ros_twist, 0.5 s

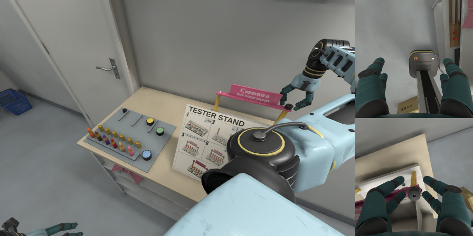R 29 -758 218, 0 1 -100, -100 3 0, 36, tips 19 -26 131, 19 26 131, -19 26 131, -19 -26 131. L 383 150 62, 0 0 -100, 0 -100 0, 112, tips 19 66 131, 19 -66 131, -19 -66 131, -19 66 131. Base. Head -50 45. Camera 103 -65 607, 45 -55 -70, -77 -64 0

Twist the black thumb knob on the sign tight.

right_twist: {linear: {x: -0.002, y: 0.000, z: -0.003}, angular: {x: -0.02, y: 0.01, z: -0.10}}
right_gripper: {position: 0.012}
right_thumb: {thumb_x: 0.000, thumb_y: 0.019, thumb_z: 0.000}
right_index: {index_x: 0.000, index_y: -0.022, index_z: -0.001}
right_middle: {middle_x: 0.000, middle_y: -0.022, middle_z: -0.001}
right_ring: {ring_x: 0.000, ring_y: 0.022, ring_z: -0.001}
left_twist: {linear: {x: 0.000, y: 0.000, z: 0.000}, angular: {x: 0.00, y: 0.00, z: 0.00}}
left_gripper: {position: 0.112}
left_thumb: {thumb_x: 0.000, thumb_y: 0.000, thumb_z: 0.000}
left_index: {index_x: 0.000, index_y: 0.000, index_z: 0.000}
left_middle: {middle_x: 0.000, middle_y: 0.000, middle_z: 0.000}
left_ring: {ring_x: 0.000, ring_y: 0.000, ring_z: 0.000}
cmd_vel: {linear: {x: 0.000, y: 0.000}, angular: {z: 0.000}}
head: {pan: 0.00, tilt: 0.00}
